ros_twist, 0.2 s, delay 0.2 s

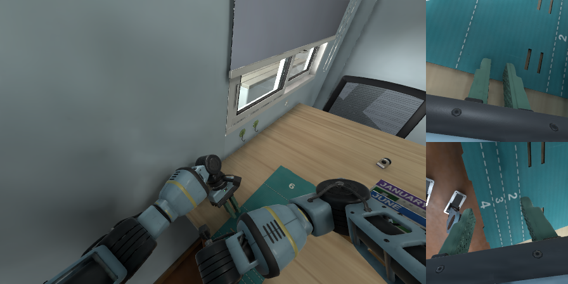R 289 -60 37, 20 -21 -96, 66 -69 29, 60. L 443 -100 32, -46 -45 -77, -70 72 0, 18. Head -3 41. Camera 175 -4 617, 75 -4 -66, -5 -100 0

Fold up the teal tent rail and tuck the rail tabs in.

right_twist: {linear: {x: 0.006, y: 0.000, z: -0.038}, angular: {x: 0.00, y: 0.00, z: -0.13}}
right_gripper: {position: 0.060}
left_twist: {linear: {x: 0.001, y: -0.016, z: -0.033}, angular: {x: 0.00, y: 0.00, z: -0.17}}
left_gripper: {position: 0.018}
head: {pan: 0.00, tilt: 0.00}
